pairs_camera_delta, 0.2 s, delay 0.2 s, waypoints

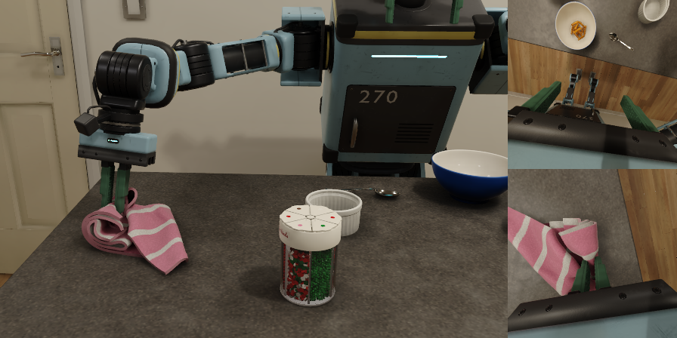R -227 58 826, -13 98 14, -99 -14 9, 10. L 318 -288 968, 0 94 35, -100 -2 5, 110. Camera 1291, 0 -94 -35

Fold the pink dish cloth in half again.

R: position x=+21 y=-27 z=+68 rotation rx=+7.5 ry=+1.6 rz=-4.1 grip=-5 | L: position x=+0 y=+0 z=+0
